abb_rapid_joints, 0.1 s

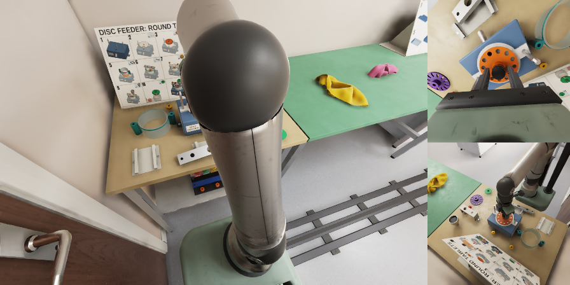R joints 130 -14 125 96 12 76 -160, 494 28 121, 0 -1 -100, 46 89 -1, 40. Torso joints 331. Base. Camera 4 128 486, 59 -18 -79, -29 -96 0
MoveAbsJ [130.2,-14.4,124.8,95.8,11.8,76.2,-159.7], vmax, fine, tool0;
g_MoveTo 40.1;
Set_torso [331.2];
Set_base [0.0,0.0,0.0];

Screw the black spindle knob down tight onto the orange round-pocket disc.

g_MoveTo 0.1;
